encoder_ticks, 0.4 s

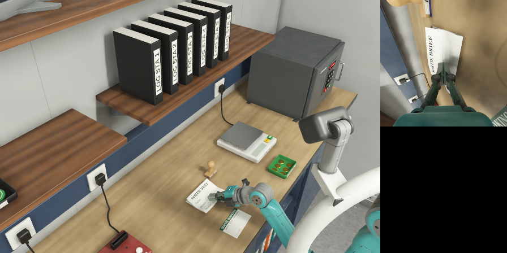R joints -39 4 126 12 -73 80, 734 409 916, 52 67 -53, -33 -42 -85, 0. Camera -234 647 2029, 79 -12 -60, -14 -99 1
1604,2094,3481,2181,1219,2954,0

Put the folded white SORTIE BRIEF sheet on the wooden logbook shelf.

1622,2070,3504,2196,1214,2941,0
